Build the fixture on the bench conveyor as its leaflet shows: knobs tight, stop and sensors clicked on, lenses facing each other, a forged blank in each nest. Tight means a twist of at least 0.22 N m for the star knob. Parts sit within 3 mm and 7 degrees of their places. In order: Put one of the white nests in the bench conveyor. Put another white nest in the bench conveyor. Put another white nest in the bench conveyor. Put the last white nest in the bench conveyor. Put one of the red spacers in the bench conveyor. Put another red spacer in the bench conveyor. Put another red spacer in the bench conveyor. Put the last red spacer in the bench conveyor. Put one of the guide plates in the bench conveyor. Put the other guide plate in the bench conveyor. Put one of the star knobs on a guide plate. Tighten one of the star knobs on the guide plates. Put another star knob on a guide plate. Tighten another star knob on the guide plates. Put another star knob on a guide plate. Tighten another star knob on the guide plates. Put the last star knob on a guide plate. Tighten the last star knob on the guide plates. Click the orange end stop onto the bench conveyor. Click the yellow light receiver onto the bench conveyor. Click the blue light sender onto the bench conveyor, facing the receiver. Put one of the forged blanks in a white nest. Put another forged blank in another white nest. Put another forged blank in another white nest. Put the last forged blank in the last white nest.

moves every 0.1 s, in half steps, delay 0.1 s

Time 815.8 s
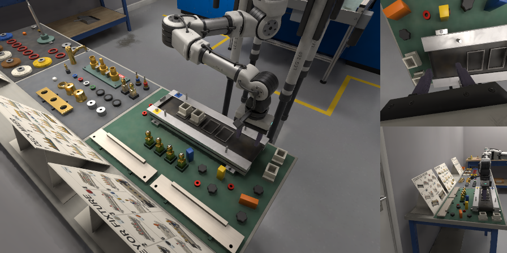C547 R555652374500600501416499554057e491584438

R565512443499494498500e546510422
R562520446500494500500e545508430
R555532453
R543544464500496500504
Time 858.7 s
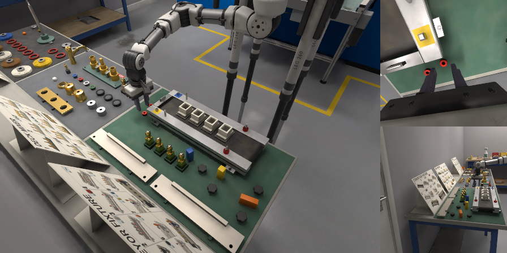C547 R450668437500600500432500426036e494597515

R500534497
R502532499
R500532500
R500530500
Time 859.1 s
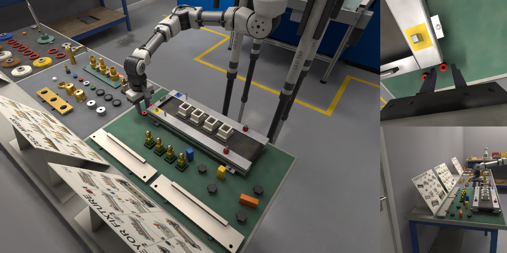C547 R450674437500600500432500427036e494601514

R502520499
hold
hold
hold
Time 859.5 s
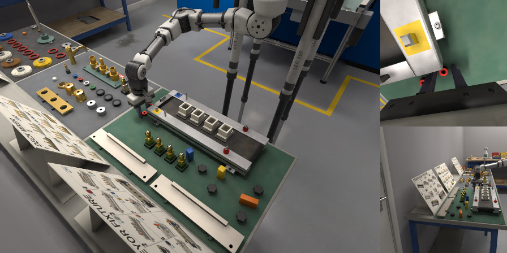C547 R450679436500600500432500426036e494603514

R498500501500500500464
hold
R500500500
hold
hold
